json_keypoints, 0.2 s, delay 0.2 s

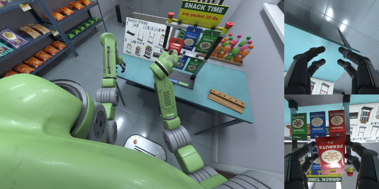R 613 62 270, 93 -4 -37, 5 100 2, 70, tips 19 -45 147, 18 41 146, -18 43 146, -18 -43 147. L 533 418 91, 16 6 -99, -37 93 0, 32, tips 18 24 147, 18 -24 147, -18 -24 146, -18 24 146. Base. Camera 95 29 633, 47 20 -86, 40 -92 0
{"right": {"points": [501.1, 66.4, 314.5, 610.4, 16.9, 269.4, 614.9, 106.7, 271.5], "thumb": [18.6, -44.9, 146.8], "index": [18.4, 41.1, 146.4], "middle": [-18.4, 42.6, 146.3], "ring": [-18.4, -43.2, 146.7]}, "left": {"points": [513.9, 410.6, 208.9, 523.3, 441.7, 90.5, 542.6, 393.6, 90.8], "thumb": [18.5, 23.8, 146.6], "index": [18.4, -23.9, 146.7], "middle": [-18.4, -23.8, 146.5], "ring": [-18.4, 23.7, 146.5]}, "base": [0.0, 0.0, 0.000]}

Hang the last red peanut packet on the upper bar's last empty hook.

{"right": {"points": [506.0, 86.8, 315.3, 619.2, 47.9, 276.6, 620.9, 123.2, 279.3], "thumb": [18.6, -39.9, 146.7], "index": [18.4, 33.1, 145.6], "middle": [-18.4, 34.6, 145.7], "ring": [-18.4, -35.1, 146.0]}, "left": {"points": [513.8, 410.2, 209.1, 523.2, 441.5, 90.7, 542.6, 393.2, 90.9], "thumb": [18.5, 24.3, 146.8], "index": [18.4, -24.2, 146.8], "middle": [-18.4, -24.4, 146.9], "ring": [-18.4, 24.0, 146.6]}, "base": [0.1, -0.1, 0.000]}
